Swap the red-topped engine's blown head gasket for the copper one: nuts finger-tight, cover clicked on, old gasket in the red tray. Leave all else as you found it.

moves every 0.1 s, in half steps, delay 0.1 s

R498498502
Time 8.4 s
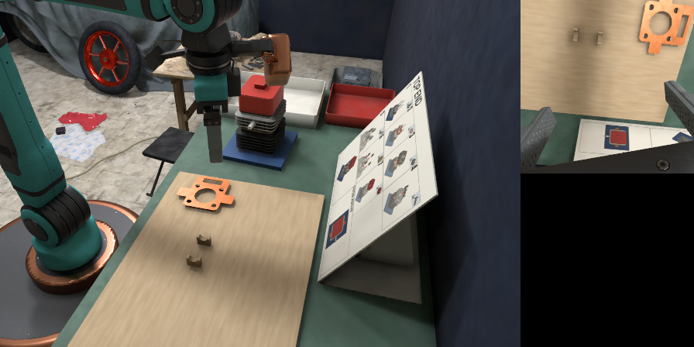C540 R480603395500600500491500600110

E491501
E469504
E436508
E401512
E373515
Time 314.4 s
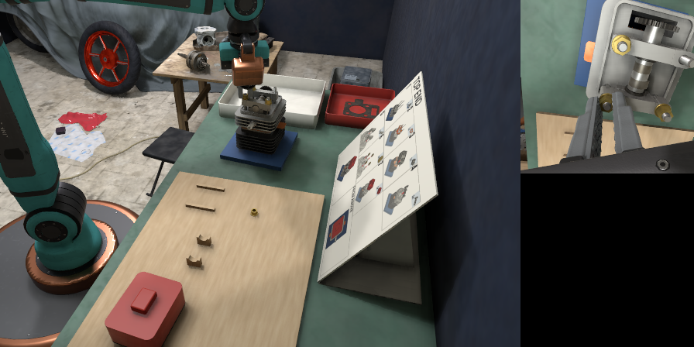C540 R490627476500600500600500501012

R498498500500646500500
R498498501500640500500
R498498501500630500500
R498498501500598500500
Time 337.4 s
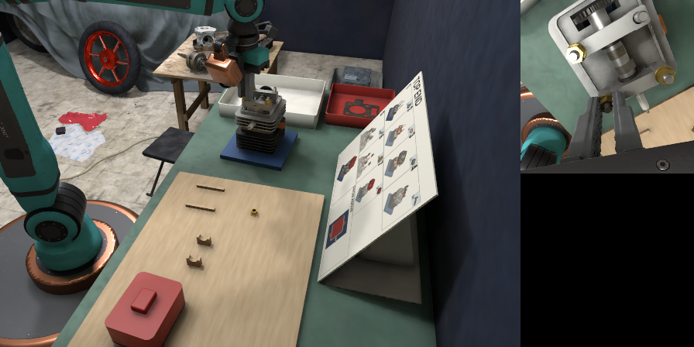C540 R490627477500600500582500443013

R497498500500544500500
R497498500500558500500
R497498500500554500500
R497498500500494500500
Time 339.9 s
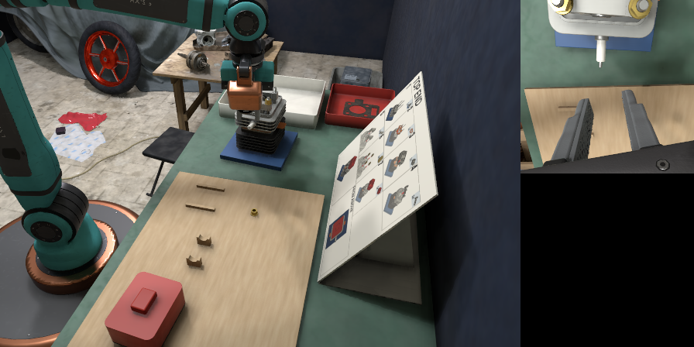C540 R493630451500600501600500503031

R507582383498374498500
R506586380498376499500
R508590380498382499500
R506586391497396497500
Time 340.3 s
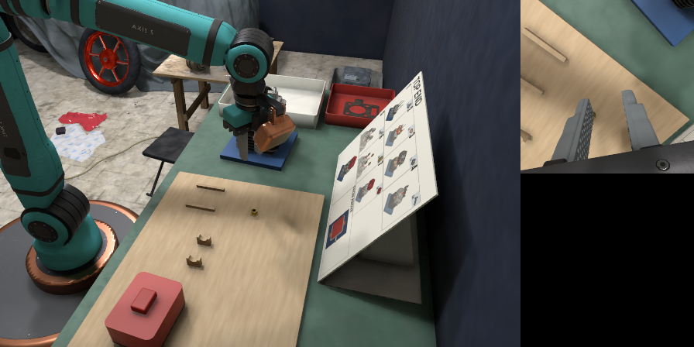C540 R494643432500600501575499566031

R505580408499416498500
R503566435499442498500
R501554458497464499500
R499534479497482499500
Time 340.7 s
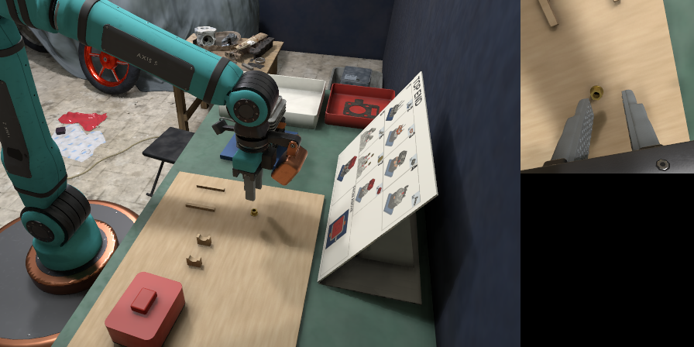C540 R495656416500600501533499594031

hold
hold
hold
hold
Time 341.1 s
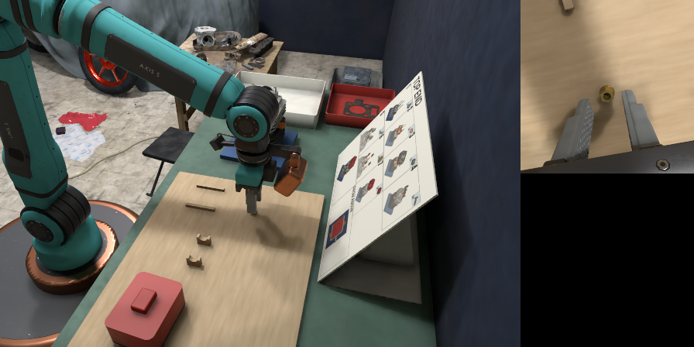C540 R495660413500600500525500597031

R500510500
R498522501500498500500
R498526501
R498524501
hold
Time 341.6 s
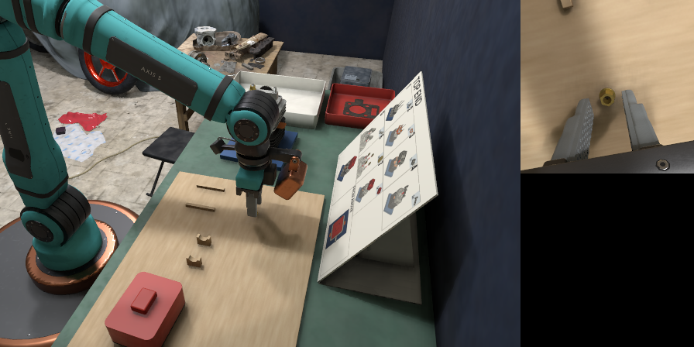C540 R496663413500600500525500597031

R498506500500500500476
hold
hold
hold
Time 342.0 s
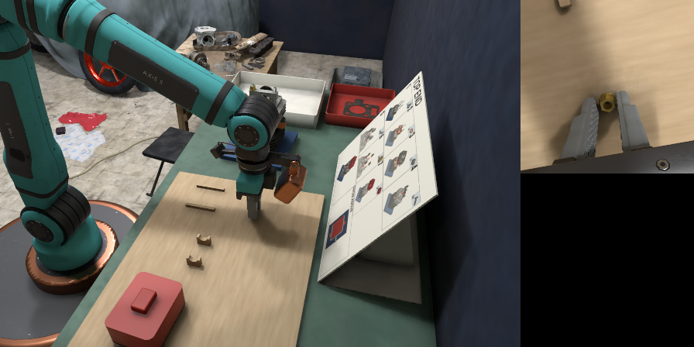C540 R495665413500600500524500597012

R499494502
R499476502500498500500
R499454504500490500500
R501424514500464500500
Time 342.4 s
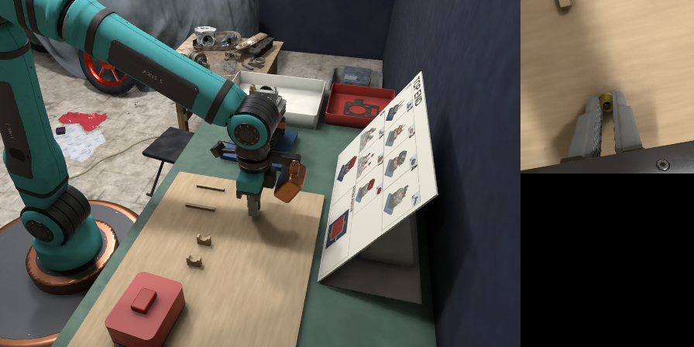C540 R496663413500600500523500597012

R503402530500436500500
R508392553500406500500
R511392573500386500500
R515404587500374500500
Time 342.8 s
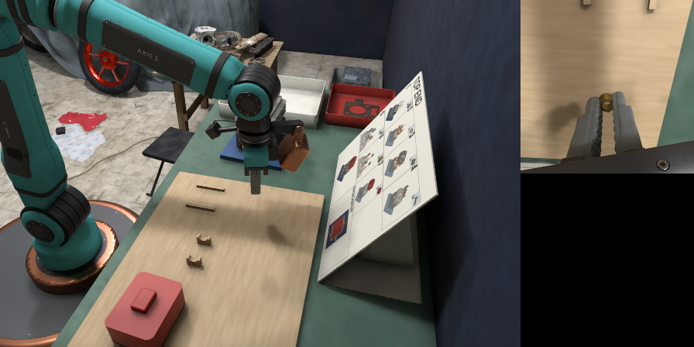C540 R497649418500600500488500599012

R516416593500370500500
R516428595502370501500
R517434596502370501500
R515440596501370501500
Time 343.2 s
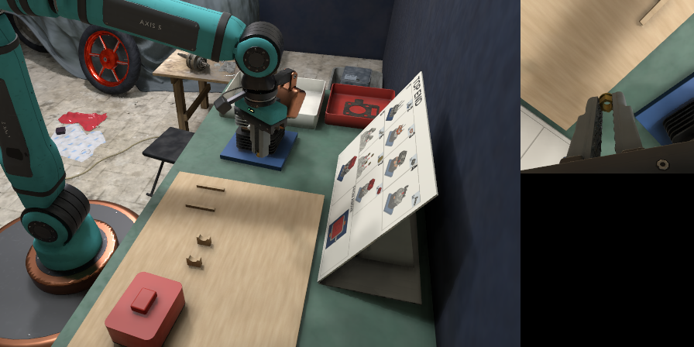C540 R500635435500600499420500560012

R518444597503368500500
R517446597503368501500
R518446597502368499500
R517446597500370500500
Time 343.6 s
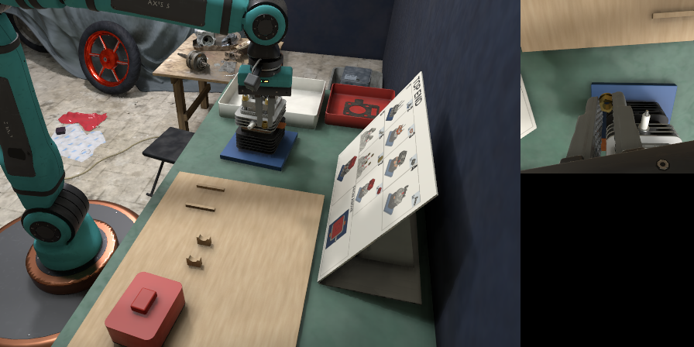C540 R503626450500600500400500491012

R517446600500370500500
R517446604500370500500
R520450610502370501500
R519462616502376501500
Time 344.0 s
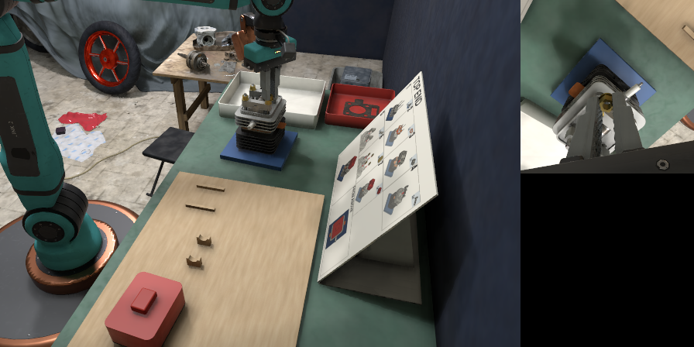C540 R505619464500600500425500434012

R521478615500386500500
R514504594500406500500
R510526566500428500500
R504540536502452499500
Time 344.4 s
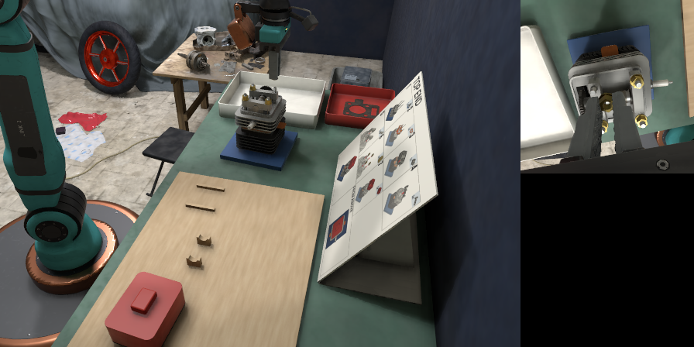C540 R509617483500600499481499402012

R501538516502472500500
R498524504502486500500
R498510500
hold
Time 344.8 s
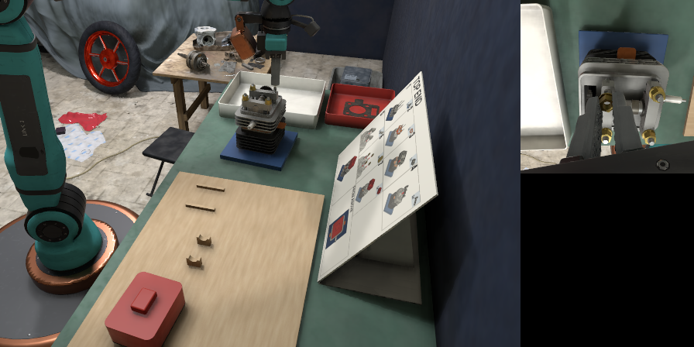C540 R509622485500600500494500400012

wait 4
R498498498
hold
hold
R498498498
hold
R498500498
hold
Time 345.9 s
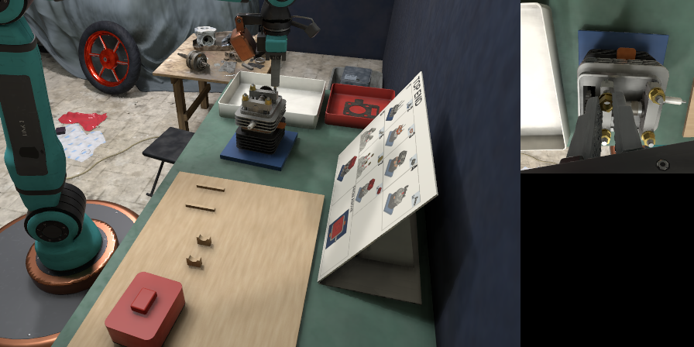C540 R509622484500600500494500400012

R498502498
R498506498
R498510500
R498512500
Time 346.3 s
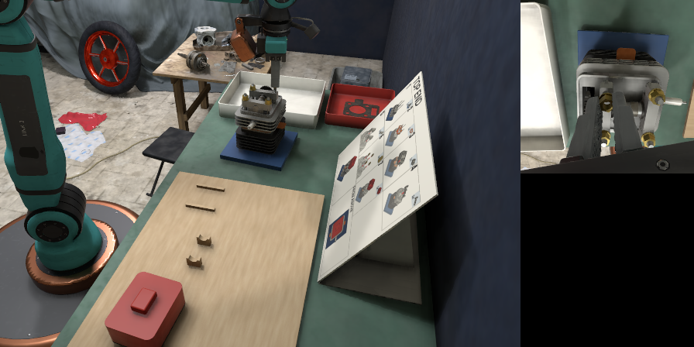C540 R509623484500600500494500400012

R498514500
R498514498
R498512498
hold
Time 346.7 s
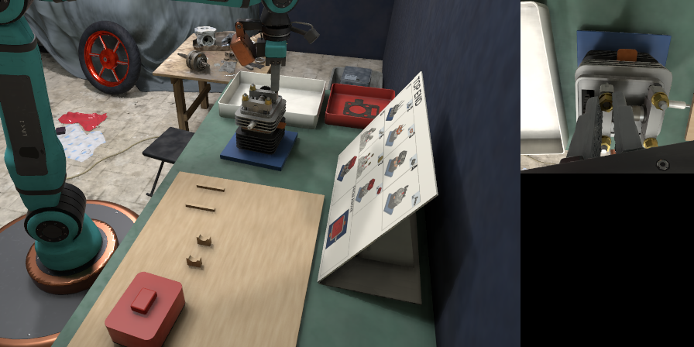C540 R509626484500600500494500400012

hold
R498500498
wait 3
R500502498498506500500
R500502498498544500500
R500502498498588500500
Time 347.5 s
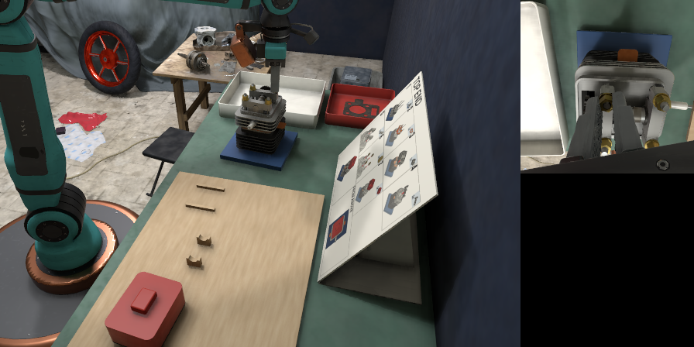C540 R509626485500600500489500401012

R500502498500624500500
R500502498500638498500
R499502498499644498500
R499502498499644498500
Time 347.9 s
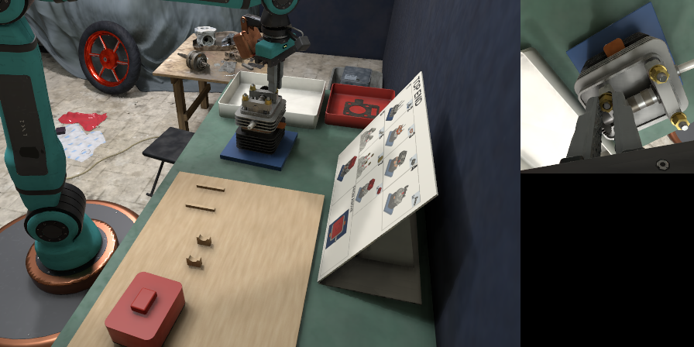C540 R509626485500600500427500431012

R499502499501646499500
R499502497501644498500
R499502497501646498500
R498502498500646500500
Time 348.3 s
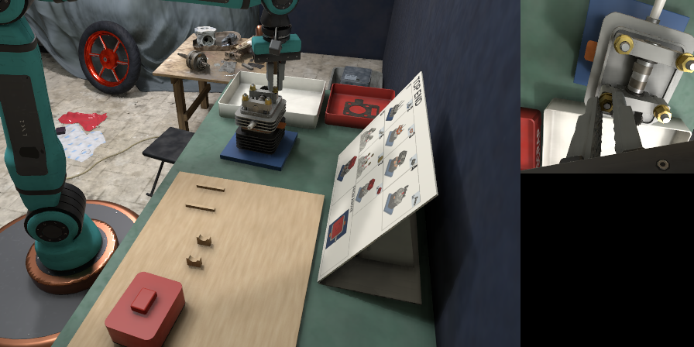C540 R509626485500600500400500494012

R500502498500646500500
R500502498500644500500
R499502498500644500500
R499502498499646498500
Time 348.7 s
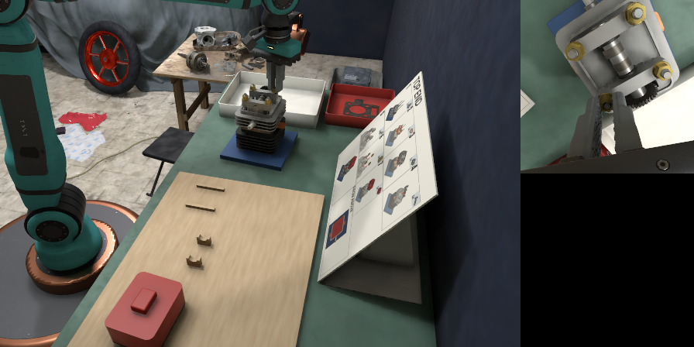C540 R509626485500600500426500568012

R500502497499646499500
R499502497498646499500
R499502497500644500500
R498502498500646500500
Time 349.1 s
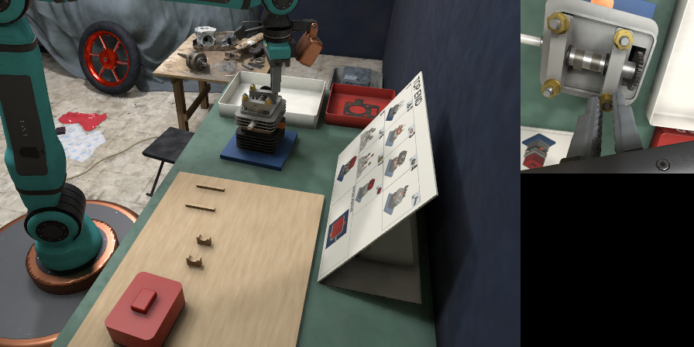C540 R509626485500600500497500600012

R498502498500646500500
R498502499500646500500
R499502498500644500500
R499502498500644500500
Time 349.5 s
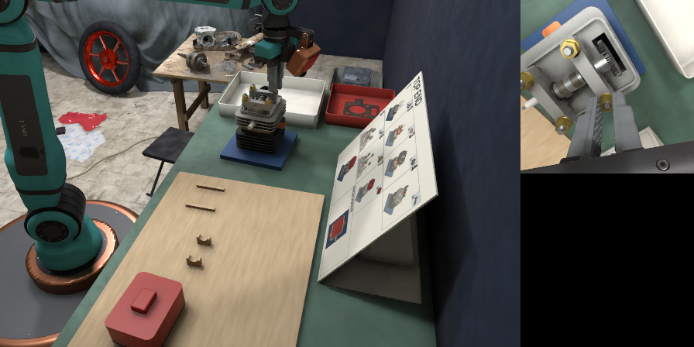C540 R509626484500600500570500571012

R498502499500646500500
R498502499500646500500
R499502498500646500500
R498502498500644500500
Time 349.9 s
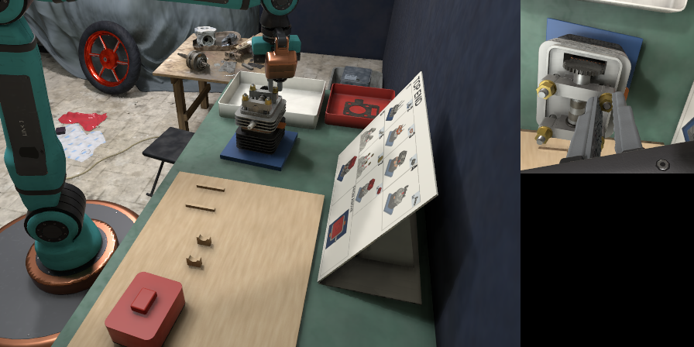C540 R509626484501600500600499500012

R498502498500644500500
R497502499500636500500
R499502498500626500500
R499502498500592500500
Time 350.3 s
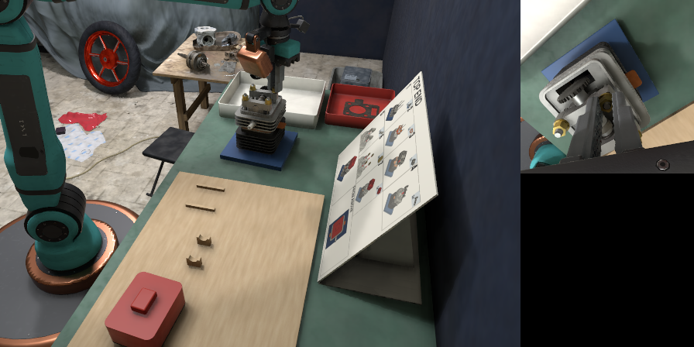C540 R509626484501600500571499430012

R498502499500554500500
hold
R498502499500508500500
hold
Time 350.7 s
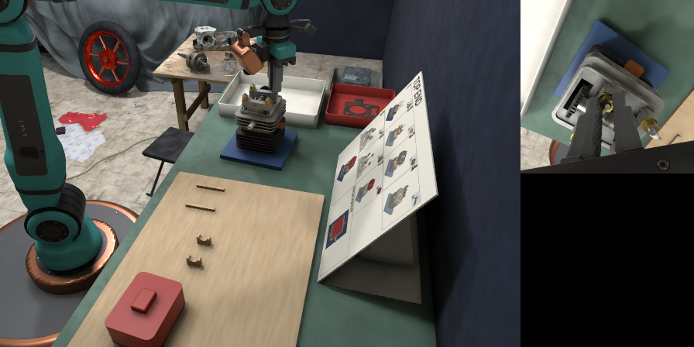C540 R509626484501600500545500411012

hold
hold
R498498499
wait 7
R498498499500500500514
R498498499500500500509
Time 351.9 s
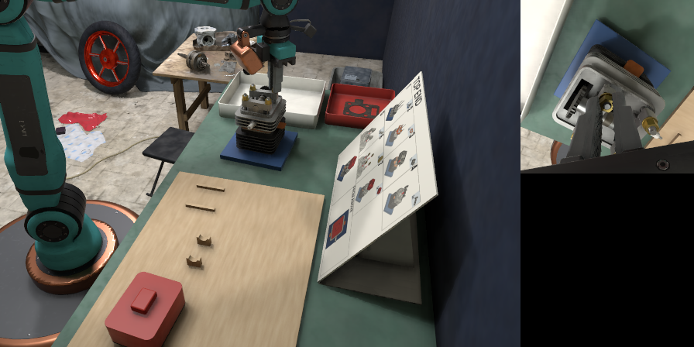C540 R509626484500600500545500411012

hold
hold
R498496499500498500500
R498498499500464500500
R498500499500420500500
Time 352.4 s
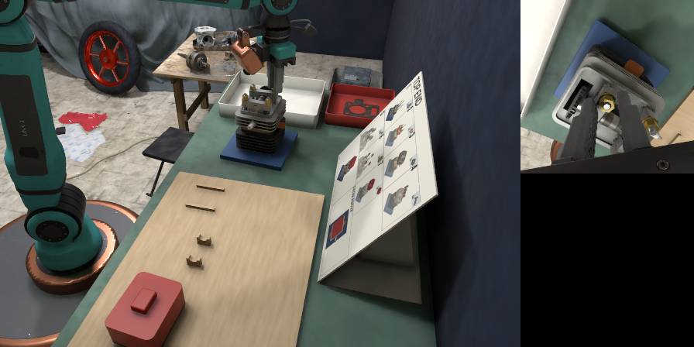C540 R509626484500600500545500411021

R498500499500380500500
R498498499500362500500
R499496499500356500500
R499496498500354500500
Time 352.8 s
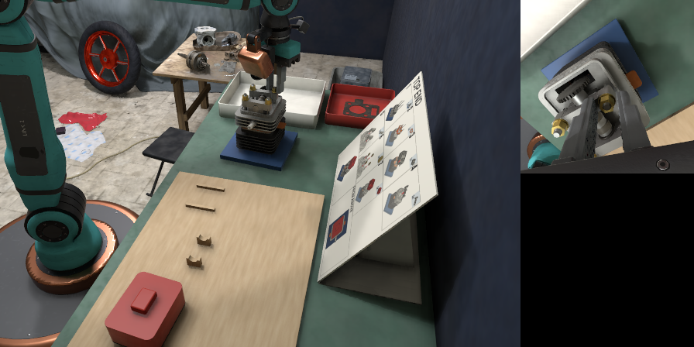C540 R509627484500600500584500446021

R500496500500354500500
R498496500500354500500
R498496500500354500500
R498498500500354500500
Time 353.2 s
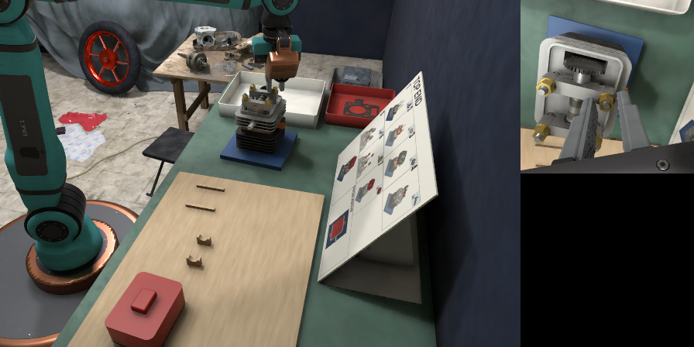C540 R509626484500600500594500533021

R498498499500354500500
R498498499501354498500
R497498500501354499500
R497498499502354499500
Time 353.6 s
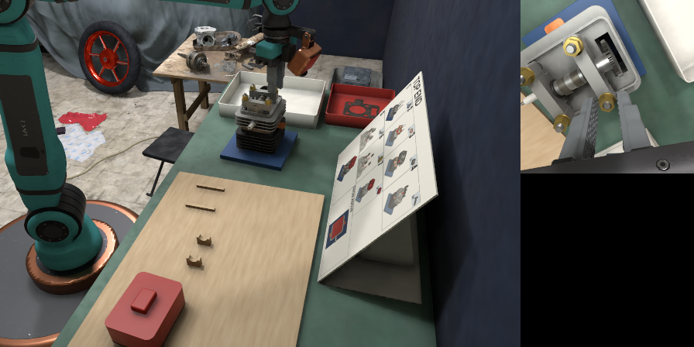C540 R509626484500600500541500591021

R497498499500354500500
R498498498500354500500
R498496500500354500500
R498496499500354500500
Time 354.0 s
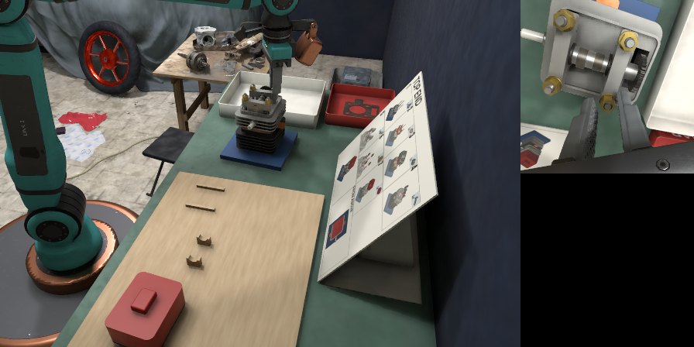C540 R509627484500600500462500592021

R498496499500354500500
R498498499500354500500
R499498498500354500500
R497498499500354500500
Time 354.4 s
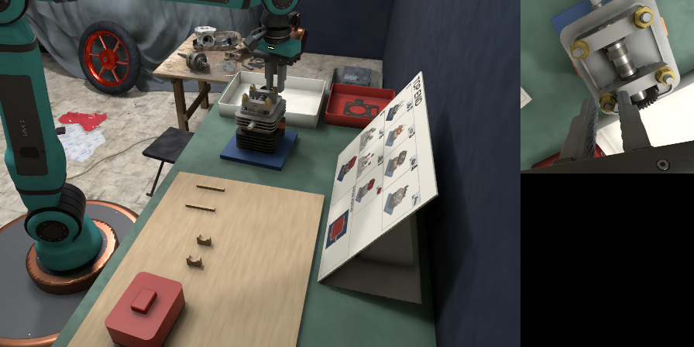C540 R509626484500600500411500545021

R498498501500354500500
R498498500500354500500
R498498500500360500500
R498498499500370500500
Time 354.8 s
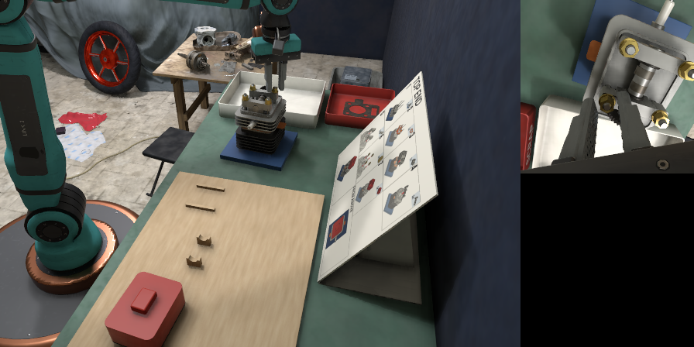C540 R509626484500600500406500466021

R498498499500400500500
R499498499500440500485
hold
hold
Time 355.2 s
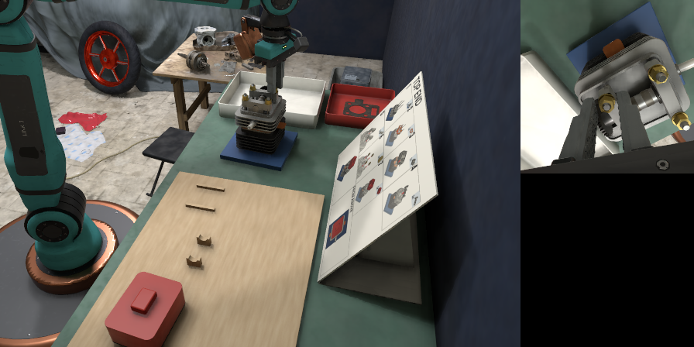C540 R509626484501600500442500418014

hold
hold
R497498499500528500500
R497498499500572500500
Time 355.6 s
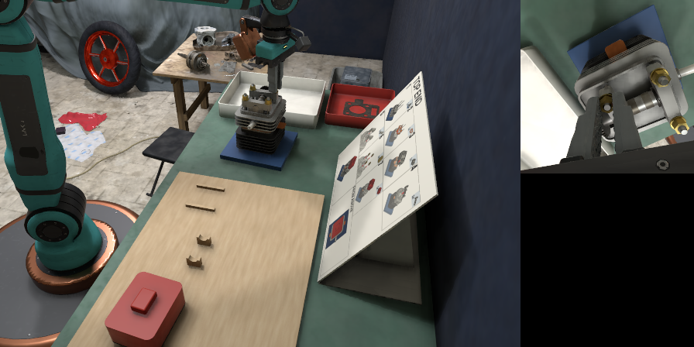C540 R509626484501600500443500418012

R497498499500614500500
R499498498501636502500
R498498499502644501500
R498498499500644500500
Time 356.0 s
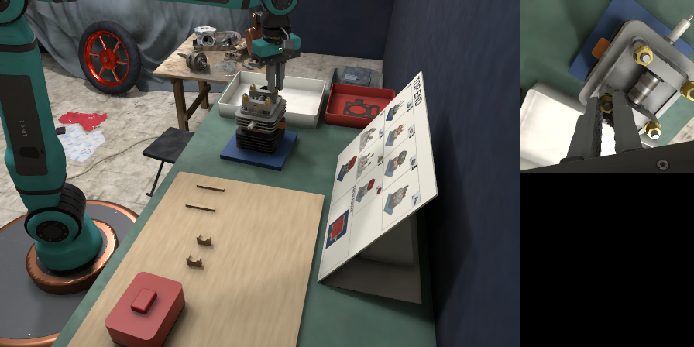C540 R509626484500600500408500461012

R498498499500646500500
R498498500500646500500
R498498498500646498500
R499498498499646498500
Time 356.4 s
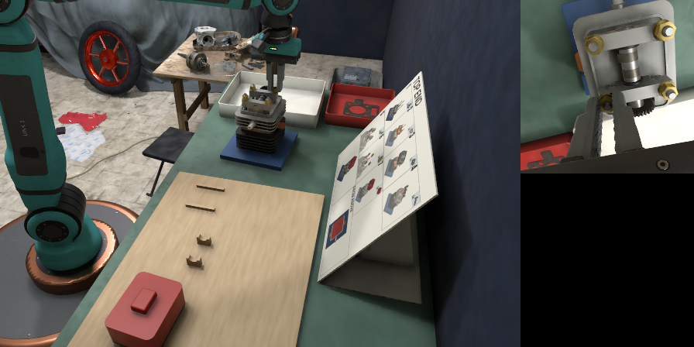C540 R509627484500600500413500549012

R499498498499646498500
R499498498500646500500
R498498499500646500500
R498498499498646499500
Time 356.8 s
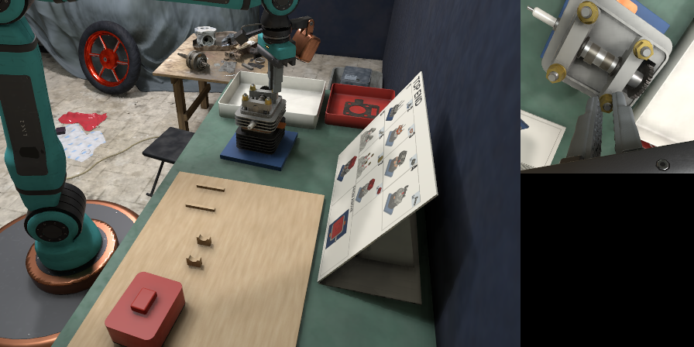C540 R509627484500600500466500594012

R500498498498646500500
R500498498498646500500
R500498498500646498500
R499498498499646498500
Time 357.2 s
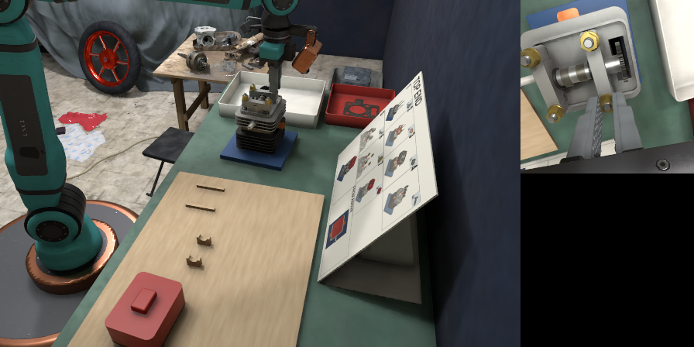C540 R509627485499600500545500589012

R499498498499646498500
R500498497500646500500
R499498497500646500500
R499498497500648500500
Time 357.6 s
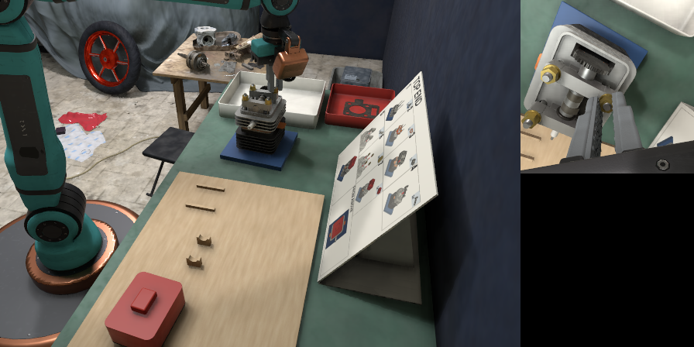C540 R509627485500600501598500519012

R498498498500648500500
R498498498500646500500
R500498498500642500500
R498498496500632500500
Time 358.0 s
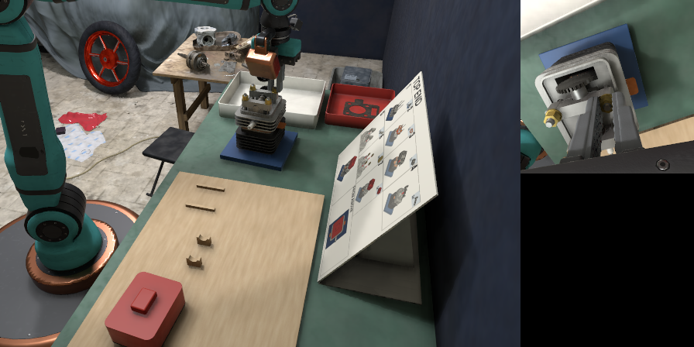C540 R509627485501600500581500441012

R498498497500606500500
R497498497500566500500
R497498498499532502500
hold
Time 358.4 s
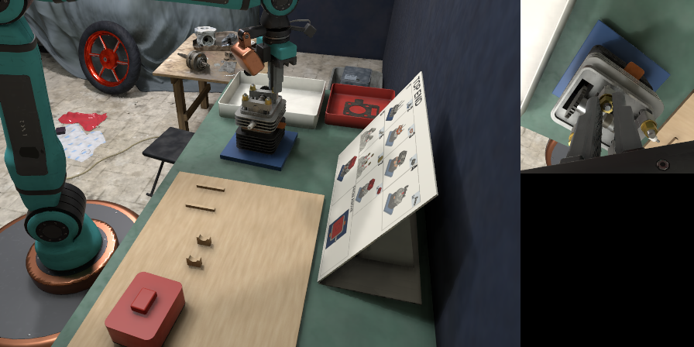C540 R509627485501600500547500412012

hold
R499498497500500500500
R499498497500498500514
R499498497500498500509
